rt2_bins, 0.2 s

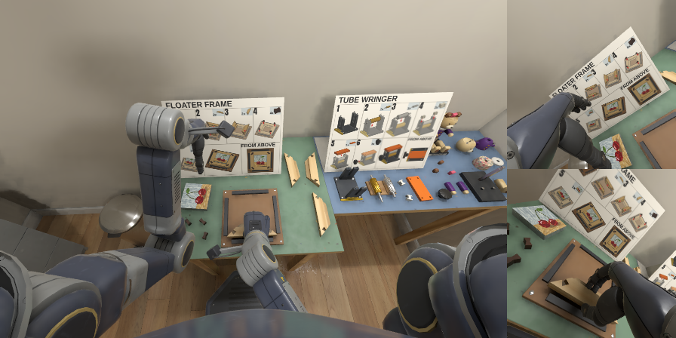R 294 -4 47, 7 -1 -100, 100 -3 7, 25, tips 15 26 124, 23 66 125, 6 66 126, -10 43 56, -22 42 51. L 448 121 275, 0 0 -100, -100 0 0, 96, tips 15 12 123, 21 -106 124, 4 -106 125, -13 -107 122, -28 -104 102. Base. Camera 102 -3 710, 55 -3 -84, -5 -100 0

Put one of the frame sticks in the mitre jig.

0 128 128 128 128 129 128 227 128 128 128 128 128 128 128 128 128 128 128 128 128 128 128 128 128 128 128 128 128 0 128 128 128 128 128 128 128 128 128 128 128 128 128 128 128 128 128 128
